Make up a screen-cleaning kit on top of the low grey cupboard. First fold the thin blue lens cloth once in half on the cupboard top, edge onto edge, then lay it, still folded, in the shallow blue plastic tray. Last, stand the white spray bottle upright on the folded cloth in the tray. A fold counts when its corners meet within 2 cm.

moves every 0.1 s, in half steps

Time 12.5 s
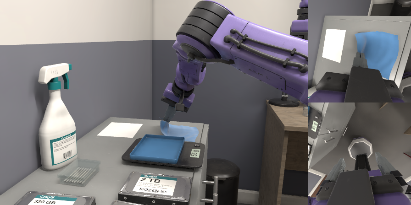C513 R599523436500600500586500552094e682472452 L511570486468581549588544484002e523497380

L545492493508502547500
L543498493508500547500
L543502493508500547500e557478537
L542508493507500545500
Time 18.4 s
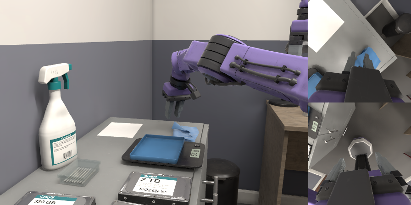C513 R599523436500600500586500552094e682472452 L515571498486594532592500539028e535512397

hold
hold
L511514504503506487536
L522528506507510474500
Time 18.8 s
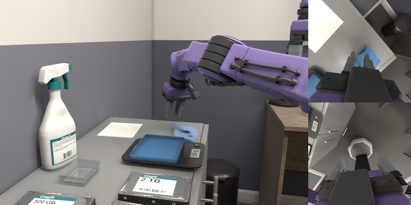C513 R600523436500600500586500552094e682472452 L516572498490594534593497538046e534512397

L526538505508512470500
L519538502508510478500
L513534501503506487500
L508530500
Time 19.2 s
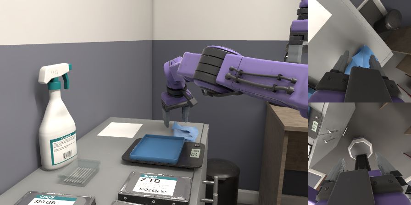C513 R599523436500600500586500552094e682472452 L519579498504593537593483532064e532517396

L509522502
L509510504
L511502504
L511498504
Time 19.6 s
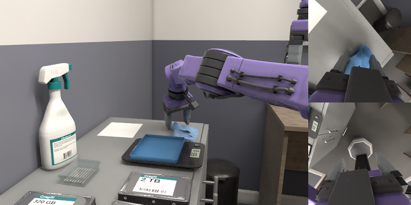C513 R599523436500600500586500552094e682472452 L521581499504593537593483532064e533519397

L509494502
L507488503
L506482501
L507478503
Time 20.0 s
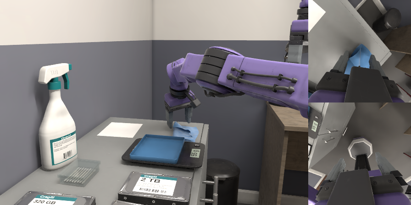C513 R599523436500600500586500552094e682472452 L522579500504593537593483532064e533518397

L507476503e499496496
L509476504
L511478504
L513478505
